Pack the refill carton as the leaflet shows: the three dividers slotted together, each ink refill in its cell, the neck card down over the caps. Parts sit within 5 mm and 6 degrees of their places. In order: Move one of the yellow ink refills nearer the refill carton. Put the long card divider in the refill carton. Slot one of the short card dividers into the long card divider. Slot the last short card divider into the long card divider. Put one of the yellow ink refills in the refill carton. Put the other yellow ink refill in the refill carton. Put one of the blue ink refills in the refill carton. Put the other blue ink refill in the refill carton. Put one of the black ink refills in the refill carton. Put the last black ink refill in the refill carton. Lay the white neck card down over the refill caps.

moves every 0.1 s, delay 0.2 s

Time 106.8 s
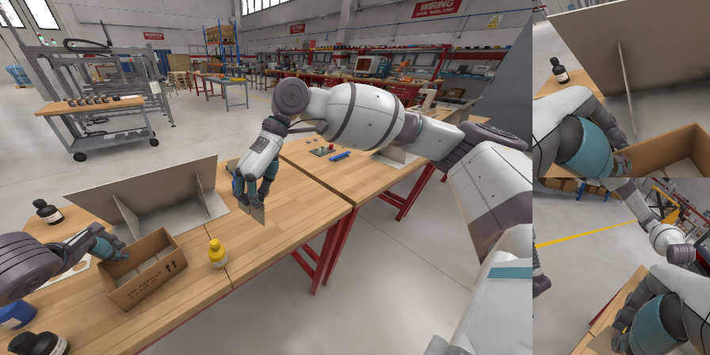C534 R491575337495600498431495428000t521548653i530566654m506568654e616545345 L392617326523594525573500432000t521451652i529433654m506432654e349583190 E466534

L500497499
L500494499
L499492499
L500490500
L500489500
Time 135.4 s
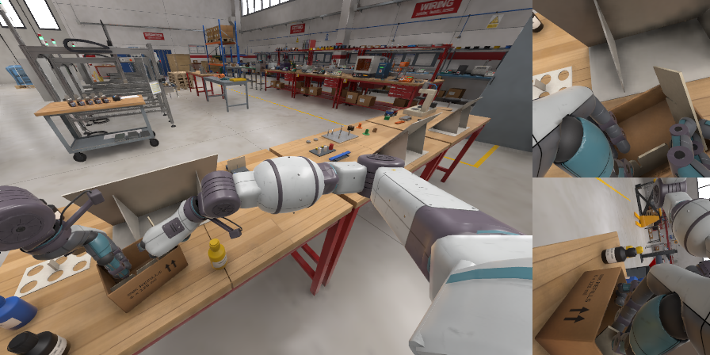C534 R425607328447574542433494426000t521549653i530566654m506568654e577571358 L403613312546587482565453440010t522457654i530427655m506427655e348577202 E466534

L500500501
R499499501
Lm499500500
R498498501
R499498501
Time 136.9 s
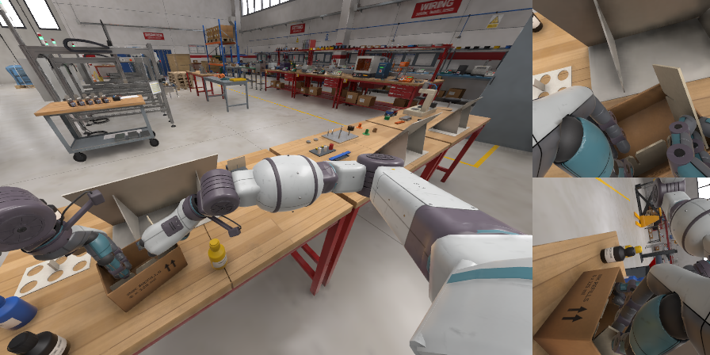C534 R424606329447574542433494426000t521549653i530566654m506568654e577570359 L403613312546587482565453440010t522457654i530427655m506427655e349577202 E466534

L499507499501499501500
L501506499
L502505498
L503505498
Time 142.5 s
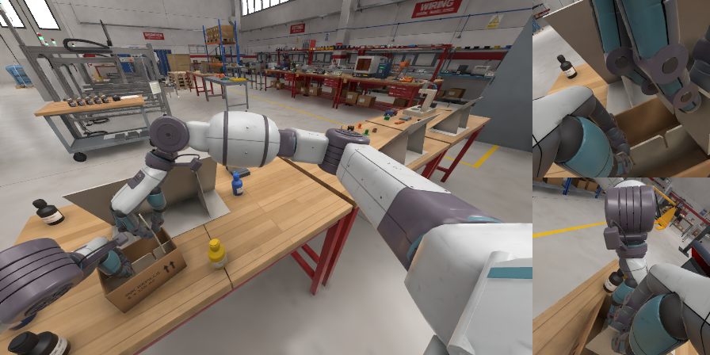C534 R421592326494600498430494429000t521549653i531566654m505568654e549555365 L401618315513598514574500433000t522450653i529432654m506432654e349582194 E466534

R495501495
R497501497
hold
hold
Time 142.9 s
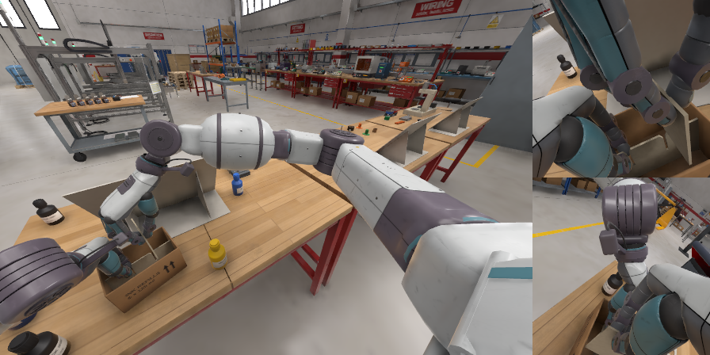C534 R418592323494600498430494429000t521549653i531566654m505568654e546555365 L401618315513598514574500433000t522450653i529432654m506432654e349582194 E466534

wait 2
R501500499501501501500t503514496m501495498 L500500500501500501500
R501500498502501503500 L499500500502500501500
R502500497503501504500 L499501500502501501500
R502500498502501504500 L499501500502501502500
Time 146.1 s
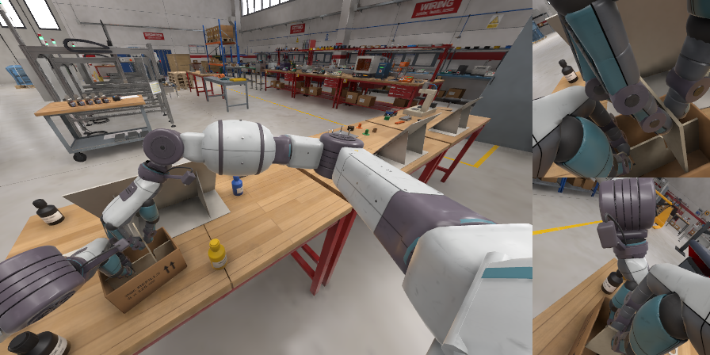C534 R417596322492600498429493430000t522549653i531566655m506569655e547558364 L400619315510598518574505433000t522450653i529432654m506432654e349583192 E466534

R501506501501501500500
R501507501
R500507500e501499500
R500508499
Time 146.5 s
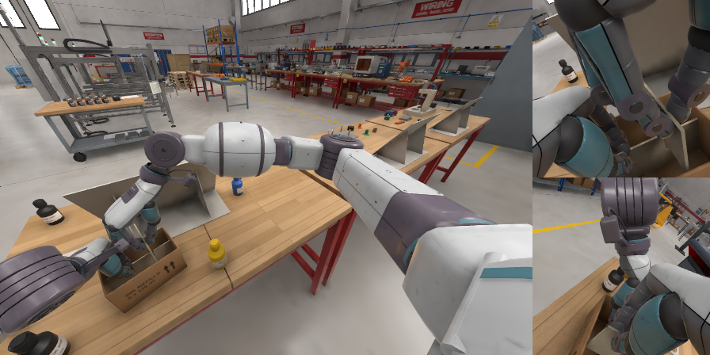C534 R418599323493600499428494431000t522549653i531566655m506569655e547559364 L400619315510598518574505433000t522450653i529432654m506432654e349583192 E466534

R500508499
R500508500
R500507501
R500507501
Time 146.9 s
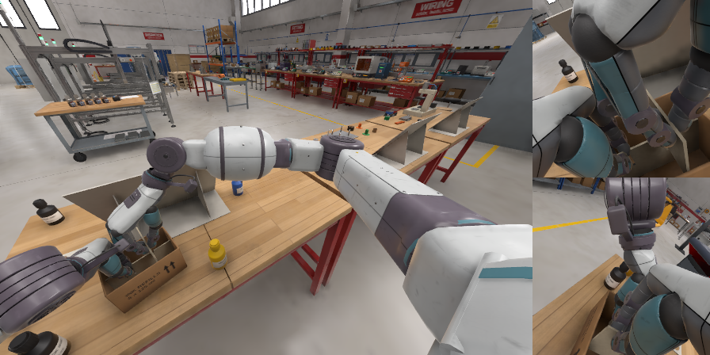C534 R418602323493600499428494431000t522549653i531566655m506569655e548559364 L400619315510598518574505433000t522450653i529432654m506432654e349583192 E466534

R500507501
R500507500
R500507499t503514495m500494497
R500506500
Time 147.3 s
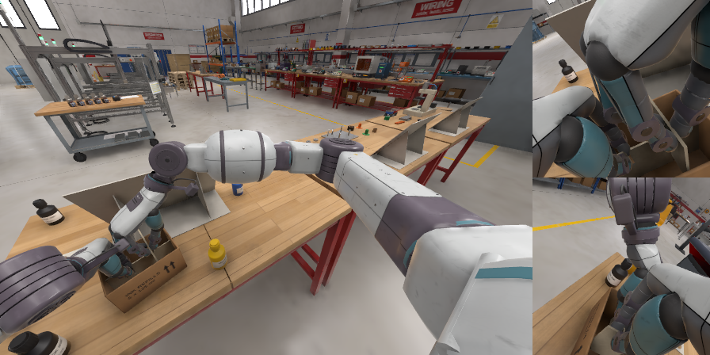C534 R417605323492600499428494431000t522549653i531566655m506569655e548561364 L400619315510598518574505433000t522450653i529432654m506432654e349583192 E466534

R499503500
hold
hold
hold
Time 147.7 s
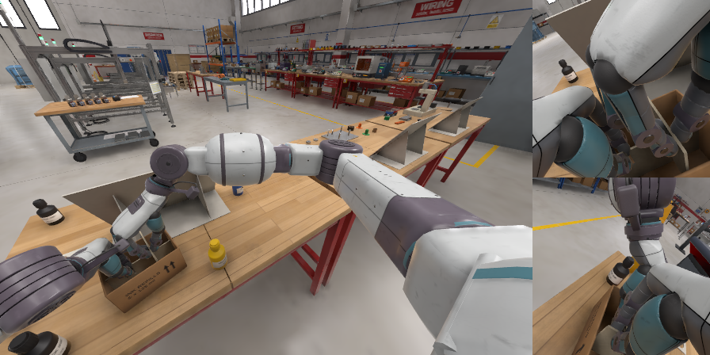C534 R417606323492600499428494431000t522549653i531567655m506568654e548562364 L400619315510598518574505433000t522450653i529432654m506432654e349583192 E466534

R501501501
R501503501
R501504500
R500504500
R500504500
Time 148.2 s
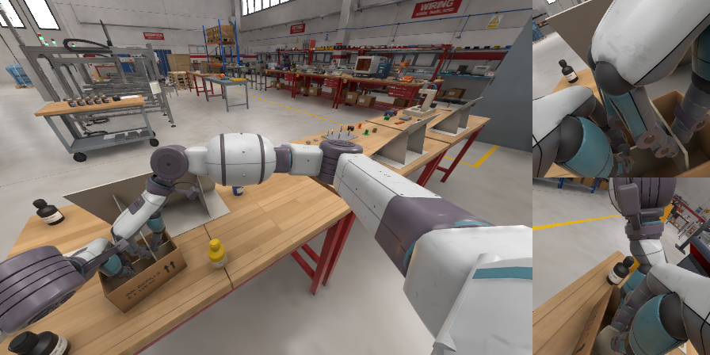C534 R418607323492600499428494431000t522549653i531567655m506568654e548563364 L400619315510598518574505433000t522450653i529432654m506432654e349583192 E466534

R500505500 Lt500485494i500512495m501507497
R500505500
R500505500
R500505500
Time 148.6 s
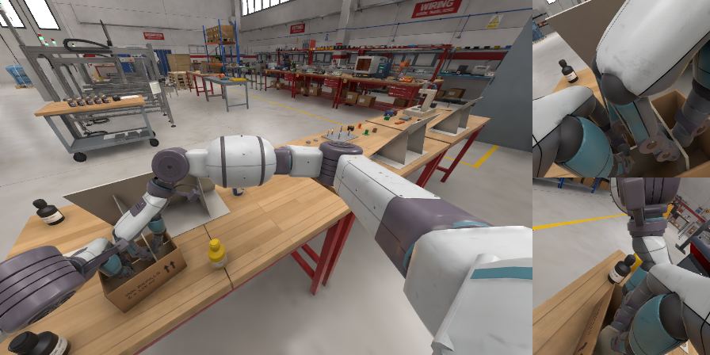C534 R418609323492600499428494431000t522549653i531567655m506568654e548564363 L400619315510598518574505433000t522451653i530433654m506432654e349583192 E466534

R501505500
R501506500
R500507500e501500500
R500509500
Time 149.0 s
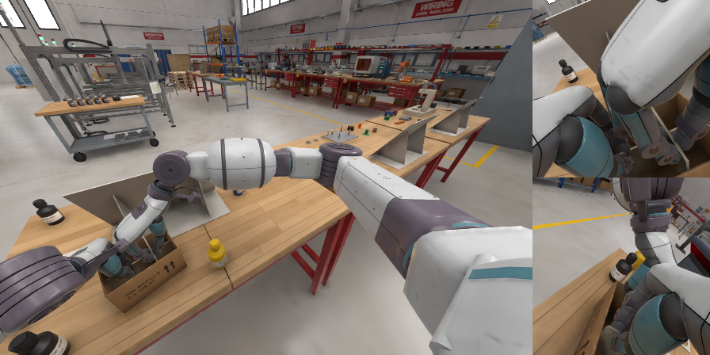C534 R418611323492600499428494431000t522549653i531567655m506568654e548564363 L400619315510598518574505433000t522451653i530433654m506432654e349583192 E466534

R500508500
R500509500
R500508501
R500508501
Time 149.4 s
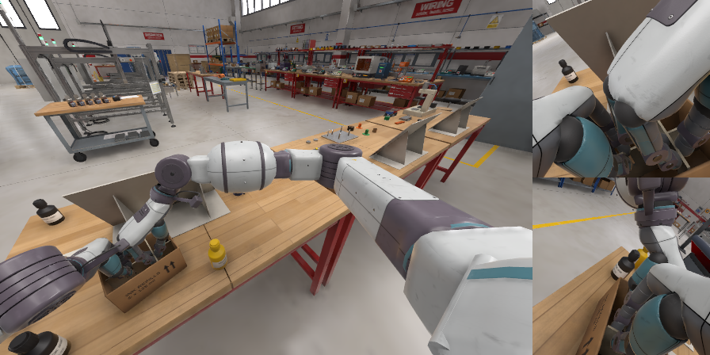C534 R418614323493600499428494431000t522549653i531567655m506568654e549566363 L400619315510598518574505433000t522451653i530433654m506432654e349583192 E466534

R500508500
R500506500
R500504500
R500502500
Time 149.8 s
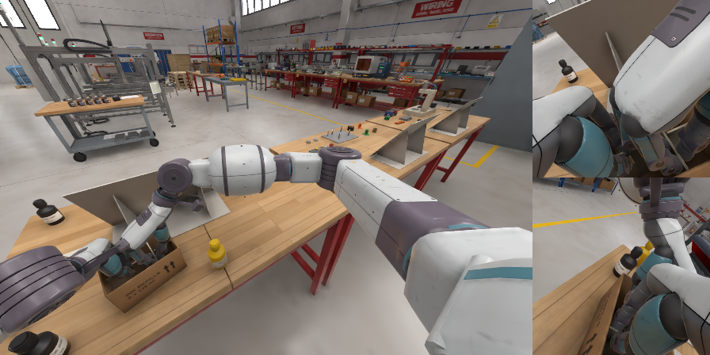C534 R418617323492600499428494431000t522549653i531567655m506568654e549568363 L400619315510598518574505433000t522451653i530433654m506432654e349583192 E466534

hold
Lt501484494m500506497
hold
hold
Rt501507498i499495499m500497499 Lt500492498i500506498m500503499
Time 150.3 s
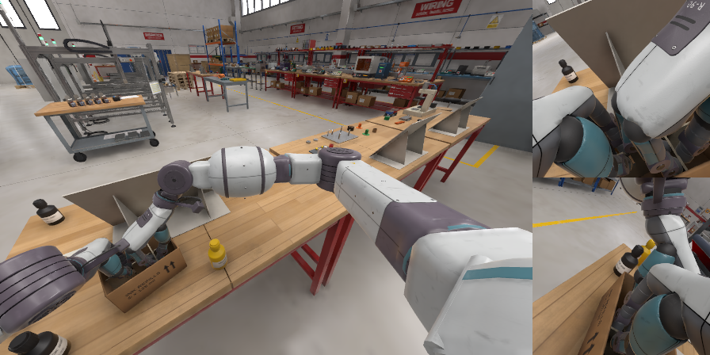C534 R418618323492600499428494431000t522549653i531567655m506569655e549568363 L400619315510598518574505433000t522451653i530433654m506432654e349583192 E466534

Rt501500500i500499500m500499500 Lt499500500i500501500m501500500
Rt500499500i500501500m500501500 Lt500501500i500499500m500499500
hold
Rt500500499m500501500 Lt500500499i500499500m500499500
Rt500499500i500501500m500501500 Lt500501500i500499500m500499500
Rt500496500i500504500m500504500 Lt500502500i500497500m500497500
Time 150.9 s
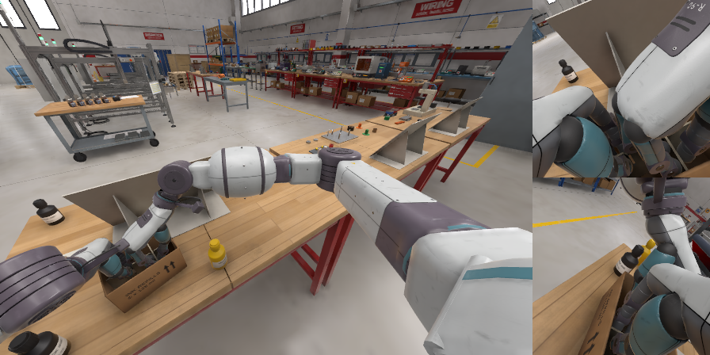C534 R418618323492600499428494431001t522547653i531568655m506570655e549568363 L400619315510598518574505433001t522453653i530431654m506431654e349583192 E466534

Ri500504499 Lt500502500
Rm500502500 Li500499500
Lt500502500i500499500m500499500
Ri499501501
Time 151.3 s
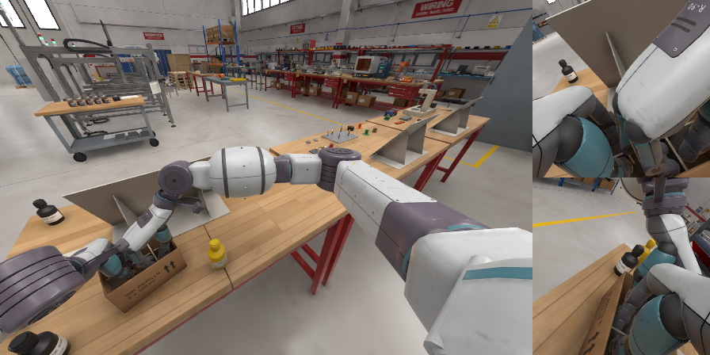C534 R418618323492600499428494431008t521544653i531572654m506574655e549568363 L400619315510598518574505433006t521455653i530429654m506428654e349583192 E466534

hold
Ri499500500 Li500499500
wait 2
R500499500
R500497500
R500494500 Lm500499500
R501491500
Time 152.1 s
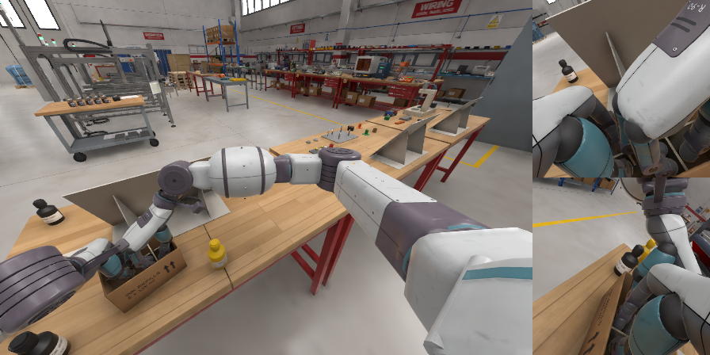C534 R418618323492600499428494431009t521543653i530573654m506573655e549568363 L400619315510598518574505433008t521456653i530427654m506428654e349583192 E466534

R501489501
R501486501
R502483503e502488503 L500499500
R505480505 L500498499
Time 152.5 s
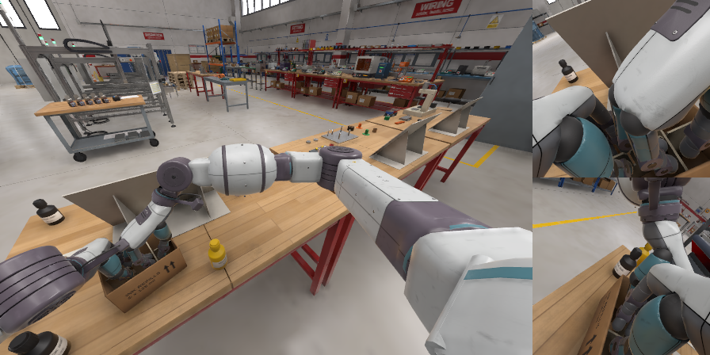C534 R418614323492600499428494431009t522543653i530573654m506573655e549566363 L400619315510598518574505433009t521456653i530427654m506427654e349583192 E466534

R509479508 L500495499
R512478510500501499500 L500493499
R518478513500503498500 L500490499e498492501
R523478515500504497500 L500488499
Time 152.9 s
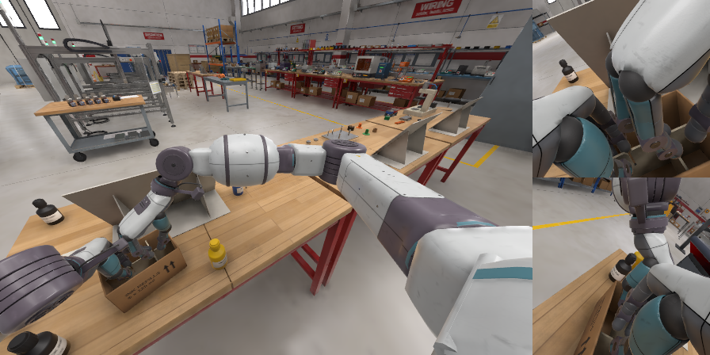C534 R421606325492600499428494431009t522543653i530573654m506573655e552561364 L400617315510598518574505433009t521456653i530427654m506427654e349582192 E466534

R528477520500506496500 L500484499
R531479522500507496500 L500482499
R534480525500510496500e535482498 L498479498499501501500
R535483526501512497500e539483496 L496479497498502502500
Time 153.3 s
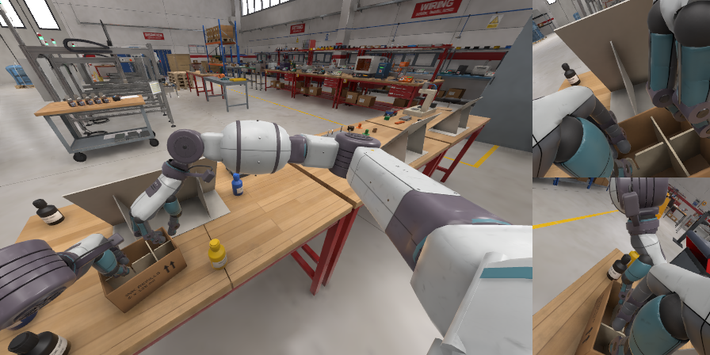C534 R430597332496600500423497436009t522543653i530573654m506573655e563555364 L400612314510598518574505433009t521456653i530427654m506427654e348579193 E466534

R535486529500516498500e543486493 L494480494497504502500
R535490529500518499500e544490490 L492480491496507503500
R537494531500519499500e546492488 L490480488494509504500
R539497531500519500500e548494485 L488480487493511505500t500501500i500499500
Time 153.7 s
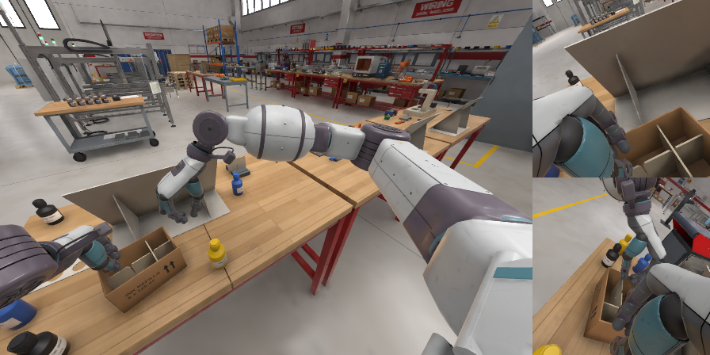C534 R444590343499600500412500452009t522543653i530573654m506573655e580549361 L398604313509598515571505430009t521456653i530427654m506427654e346573192 E466534

R540498531500519500500e548494483 L484482485493512505500
R540495532500520500500 L481483483494514505500t500503500i500498500m500498500
R539496531500520499500 L480489480495515504500
R538497532500520500500 L479493479496515502500t500503500i500498500m500497500
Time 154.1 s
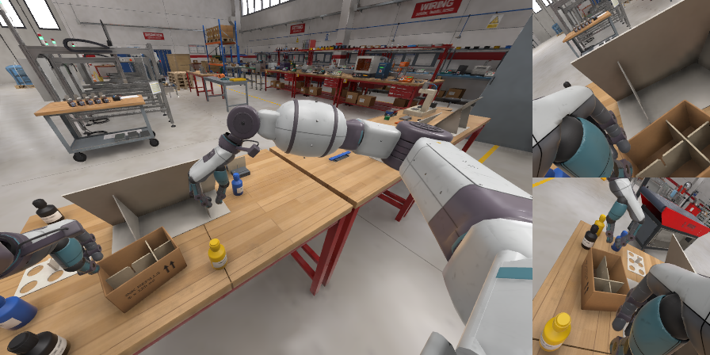C534 R460589356500600500403500477009t522543653i530573654m506573655e599547354 L392596306503600505559503419010t521457653i530426654m506427654e344565185 E466534

R539498532500520500500 L478497479498515501500t500503500i500497500m500497500
R540498532500520500500e534493479 L477498479499516500500
R538496532501519499500e529492481 L478499479500516500500t500503500i500496500m500497500
R534494533501519499500e523493484 L478499478500516499500
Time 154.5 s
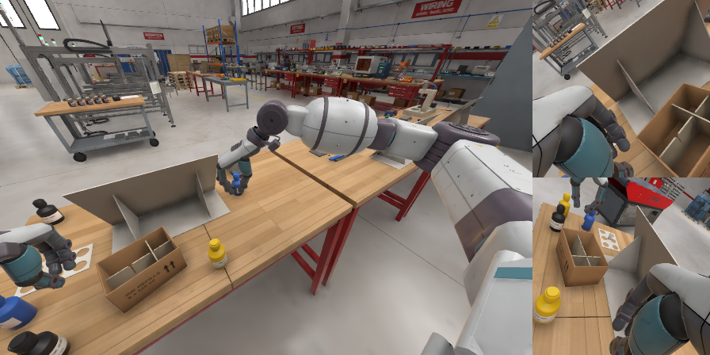C534 R476588369500600500400500505009t522543653i530573654m506573655e614545346 L384594298500600501540501408017t521461653i530423654m506423654e345560169 E466534

R526496535501519499500 L479500478500517499500t500504500i500496500m500496500
R517498539500518500500 L479501478500517499500i500498500m500498500
R505500543500517500500 L478501479500516499500t500505500i500496500m500495500
R495502547501515500500t500499500i500501500 L476502478500516499500t500502500i500498500m500498500
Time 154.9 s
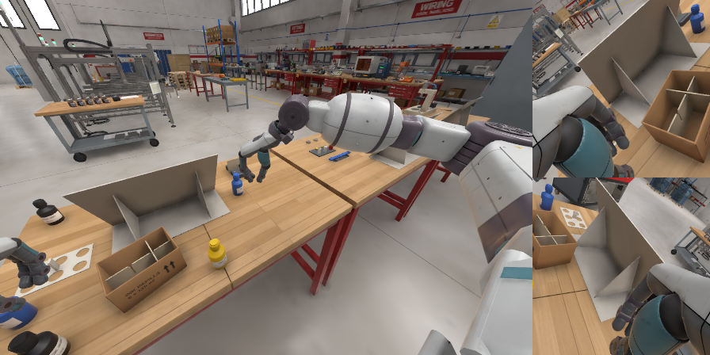C534 R488586381500600500404500529009t522543653i530573654m506573655e621544342 L376593290500600500520500402023t521464653i530420654m506420654e346556156 E466534

R483504549501514499500 L475502479500516499500t500505500i500495500m500495500
R476505551501514499500m500501500e466501522 L476502479500517500500t501502500i500498500m500498500
R472506551501513499500e462500523 L478502479500517500500t501505500i500495500m500495500
R472506552501513500500t500499500i500501500e460500522 L478501478500517500500t500502500i500498500m500498500
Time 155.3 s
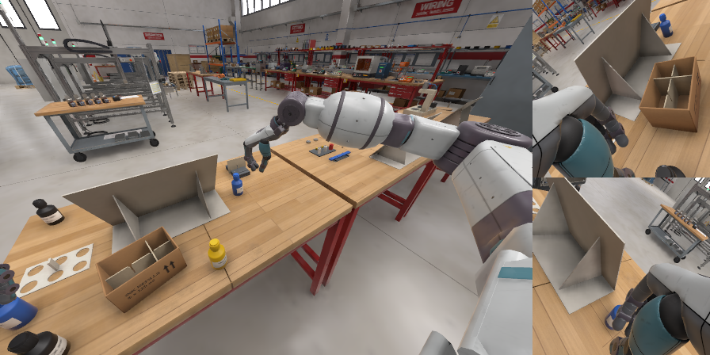C534 R486587402500600499414501551010t521543653i530573654m506573655e612545348 L366594280500600500494500400033t521469653i530415654m506415654e351550141 E466534

R471506551501513500500 L479501478500516499500t500505500i500495500m500495500
R470504551502514500500 L479498478500516500500t500502500i500498500m500498500
R469505550502513500500 L479500479499516500500t500505500i500495500m500495500
R470506549502513500500e452500517 L479501480499516500500t500502500i500498500m500498500
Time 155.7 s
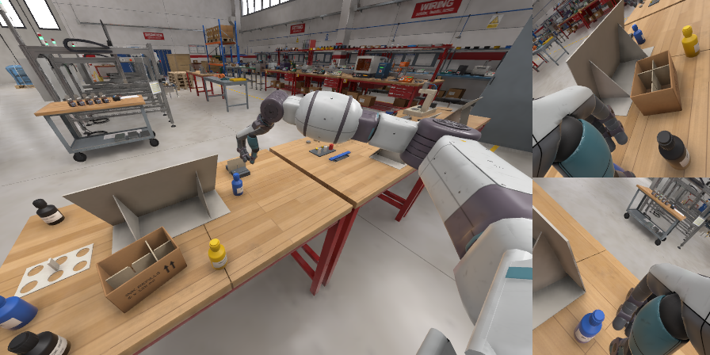C534 R475589422500600498425501566012t521542653i530574654m506574655e595546356 L358594272500600501471501404042t521473653i530411654m506410654e354546134 E466534

R471508547502512499500e453499514 L482504484499513500500t500505500i500496500m500496500
R471510544502511499500e452501512 L486506486499511500500t500502500i500499500m500499500
R474514539502509500500e455505510 L490510490499508500500t500503500i500497500m500497500
R477516536502506500500e459505507 L493512493500505500500
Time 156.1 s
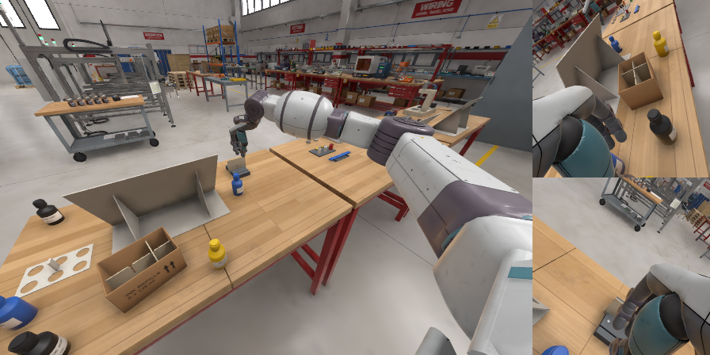C534 R466591440500600499436501577012t521542653i530574654m506574655e580546361 L351595265500600501454501411048t521476653i530407654m506407654e354546133 E466534

R480521532501503500500 L497513496
R481523528501502500500 L500511498
R482524524 L500508499499500500500
R483522520502500500500 L500505500
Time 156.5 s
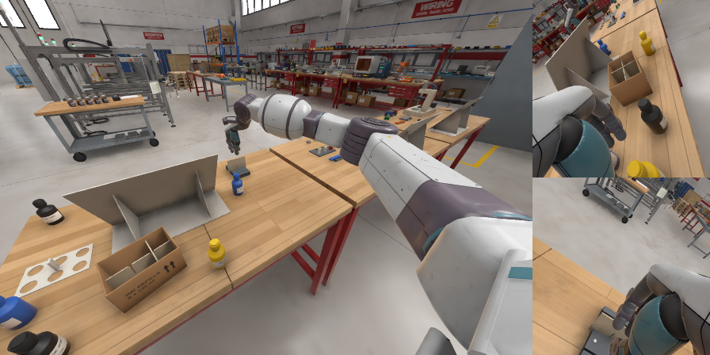C534 R456598456500600498444502583012t521542653i530574654m506574655e559549365 L348599261500600501447501415054t521479653i530405654m506404654e355546132 E466534

R489514512
R495506504 L500501500
hold
hold
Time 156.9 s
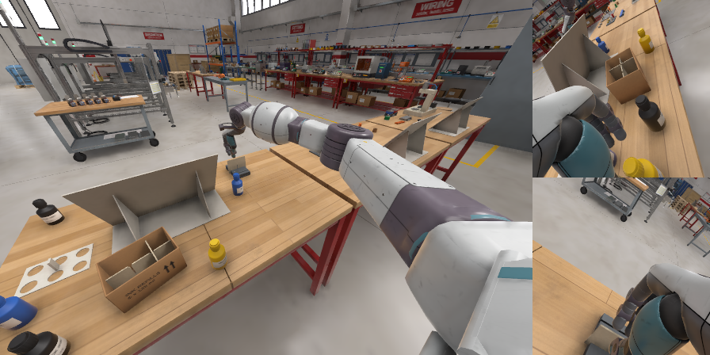C534 R451606463501600499445501583012t521542653i530574654m506574655e551551365 L348601261500600500446500416054t521479653i530404654m506404654e355546132 E466534

hold
hold
hold
R498500500 L499501500
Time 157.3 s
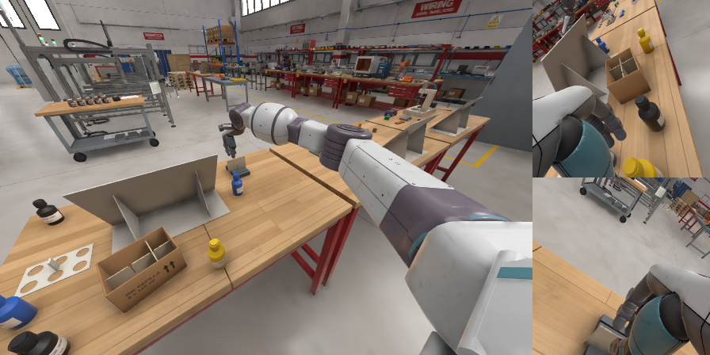C534 R451606463500600500445500583012t521542653i530574654m506574655e551552365 L348601261500600500446500416054t521479653i530404654m506404654e354546132 E466534

R498500500
hold
hold
hold
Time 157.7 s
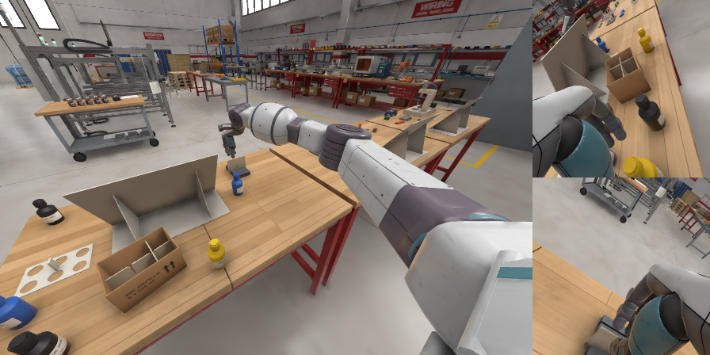C534 R450606463500600500445500583012t521542653i530574654m506574655e550552365 L347601261500600500447500416054t521479653i530404654m506404654e354546132 E466534

R497505506
R495510511
R494510511
R495506507 L499500501
R498502503
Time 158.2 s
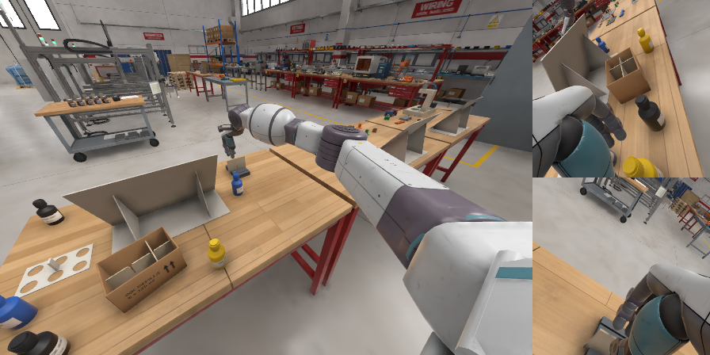C534 R449608466500600500445500583012t521542653i530574654m506574655e545553365 L347601261500600500447500416054t521479653i530404654m506404654e354546132 E466534

hold
R500500500
hold
hold
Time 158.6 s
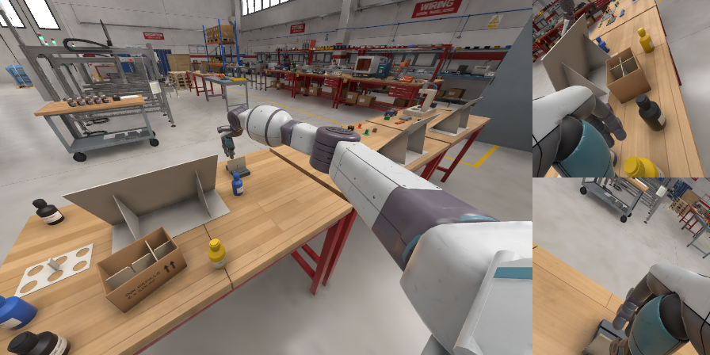C534 R448609467500600500445500583012t521542653i530574654m506574655e544553365 L347601261500600500447500416054t521479653i530404654m506404654e354546133 E466534

R500502500 L500503500i499501500m500501500
R500503500 L501505500t500499500m500502500
R501506501 L501508500t500498500m500501500
R500509501 L501511500t501493500i500503500m500501500
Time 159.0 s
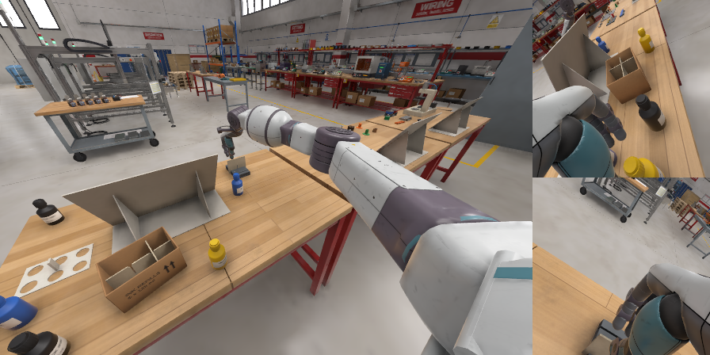C534 R448609467500600500445500583012t521542653i530574654m506574655e544553365 L347602261500600500447500416054t521479653i530405654m506404654e355546132 E466534

R500512500e499502500 L501513500t500498500i500502500m500503500
R499512500 L501514500t500499500m500501500
R500511500 L501513501t500494500i500504500m500503500
R500511499 L501512501t500499500i500502500
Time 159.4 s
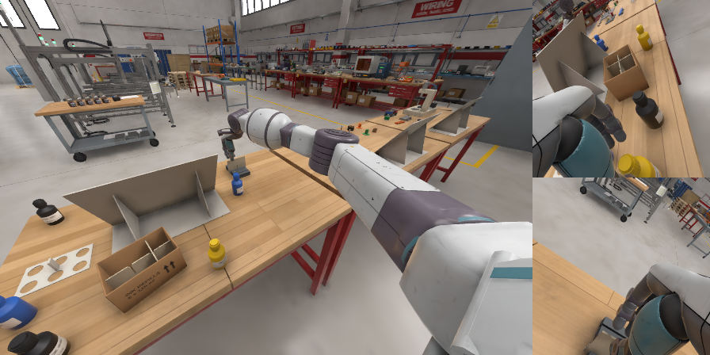C534 R448614467501600500445500583012t521542653i530574654m506574655e543555364 L348607261500600500446500416047t522475653i529407654m506407654e354547132 E466534

R500509500 L500509501m500501500
R500505501 L500506500t500495500i500504500m500503500
Lt500501500i500499500m500500501
R500500500 Lt500496500i500503500m500502500
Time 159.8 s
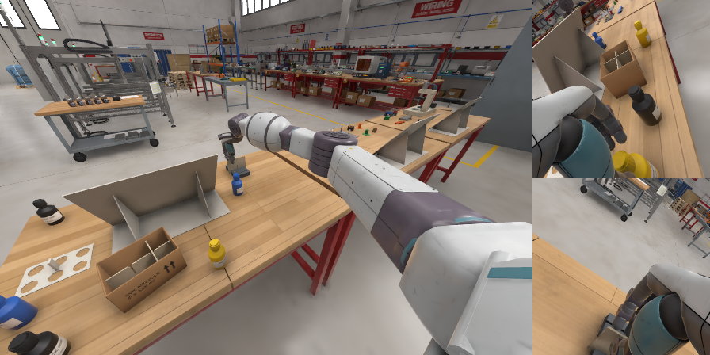C534 R447617467500600500445500583012t521542653i530574654m506574655e542557364 L348611262500600500447500415043t521473653i529410654m506409654e354548133 E466534

Lt500503500i500499500m500501500
Lm500501499
hold
Lm500499500
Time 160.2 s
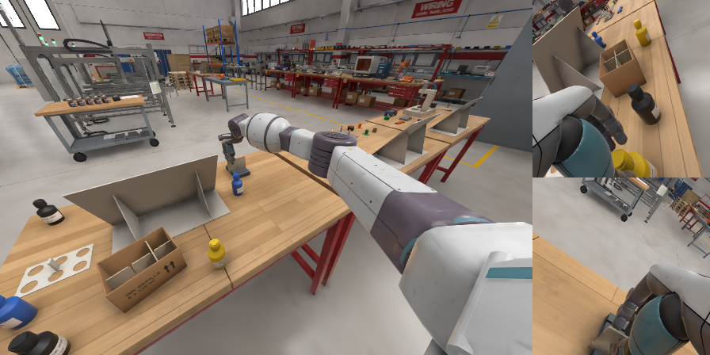C534 R447618467500600500445500583012t521542653i530574654m506574655e542557364 L348611262500600500447500416040t522472653i529411654m506411655e354548133 E466534

hold
R501500500
R502499500
hold
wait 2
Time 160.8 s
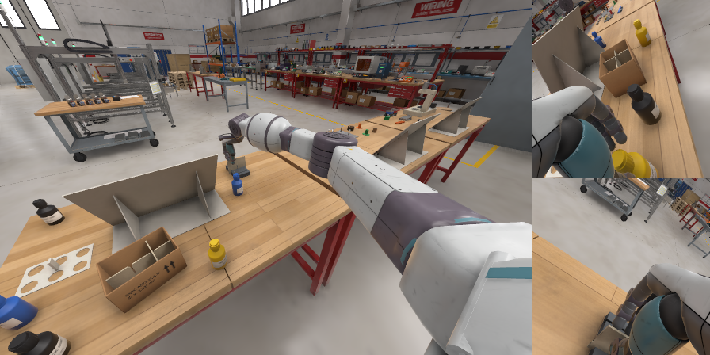C534 R448617467500600500445500583012t521542653i530574654m506574655e543557364 L348611262500600500447500416042t521473653i529411654m506410654e354548133 E466534

Rt500501500i500499500m500498500 Lt500499500i500501500m500501500
Rt500505500i500496500m500494500 Lt500496500i500504500m500505500
hold
Rt500504500i500495500m500494499 Lt500496500i500504500m500505500
Rt500504500i500495500m500495499 Lt500497500i500504500m500505500
Rt500504500i500495500m500496500 Lt500497500i500504500m500505500
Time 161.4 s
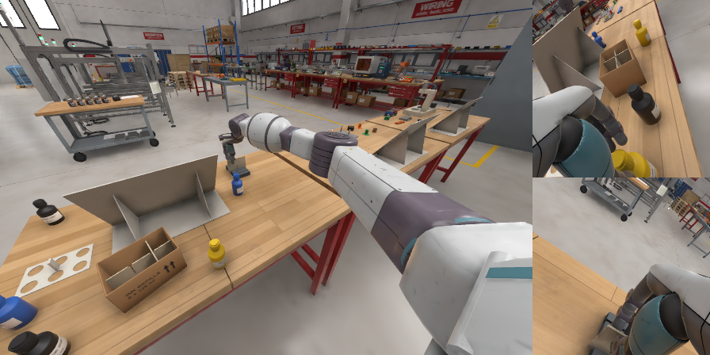C534 R448617467500600500445500583005t521545653i530571654m506570655e543557364 L348611262500600500447500416036t522470653i529414654m506414654e354548133 E466534

Rt500501500i500499500m500499500 Lt500497500i500504500m500505500
Rt501506498i500497499m500498499 Lt500497500i500504500m500505500
R500501500t501513495i500494497m500496497 Lt500496500i500504500m500505500
Rt502516494i500491496m501494497 Lt500501500i500504500m499500500
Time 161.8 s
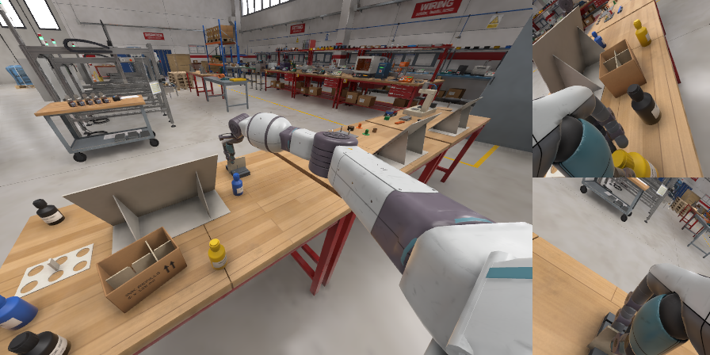C534 R448617467500600500445500583001t521546654i530567655m506567655e543557364 L348611262500600500447500416026t522467653i529419654m506421654e354548133 E466534

Li500504500m500499499
Rt501515495i499491497m501493497 Li500504500
Lt500495499i500501499m500503499
Lt500490499i500502499m500504500
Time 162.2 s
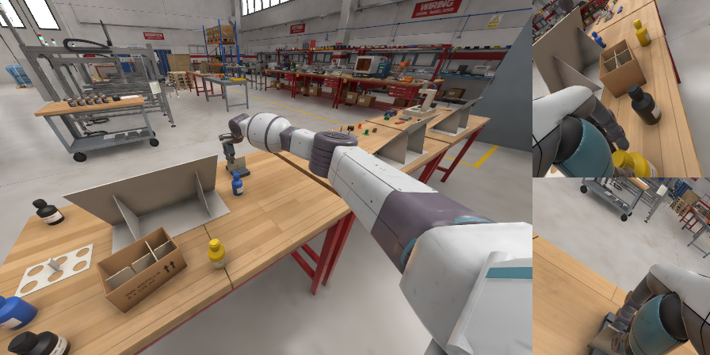C534 R448618467500600500445500583000t522548653i530567654m506567655e543557364 L348611262500600500446500416025t522468653i529423655m505422655e354548133 E466534

hold
Lt500491498i500504499m501504499
Lt500490497i500506498m501505498
Lt500490497
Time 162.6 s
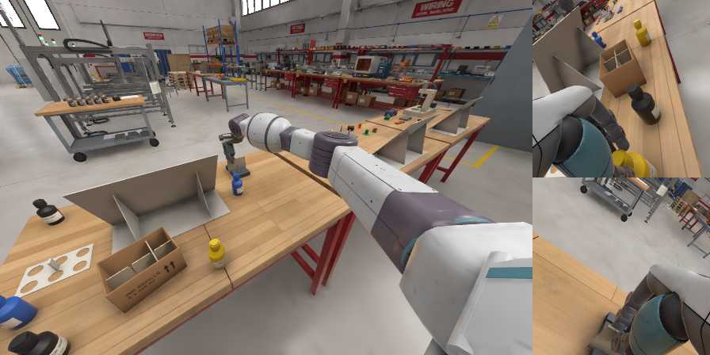C534 R448618467500600500445500583000t521548653i529566654m506567655e543557364 L348611262500600500447500416022t522465653i529423654m505422655e354548133 E466534

Lm500505498
hold
hold
hold
L501500500
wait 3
R500498500
R500494501
R499489501
R499484500
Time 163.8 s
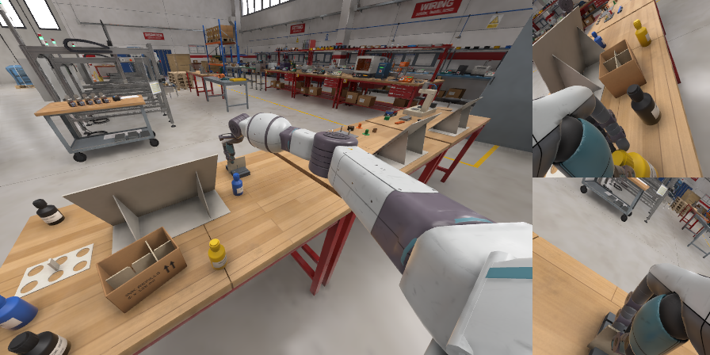C534 R448617467500600500445500583000t521548653i529566654m506566655e543556364 L348611262500600500447500416021t522465653i530424654m506423654e354548133 E466534

R500480498
R503475496
R506469492e516484502
R510463488e523481502
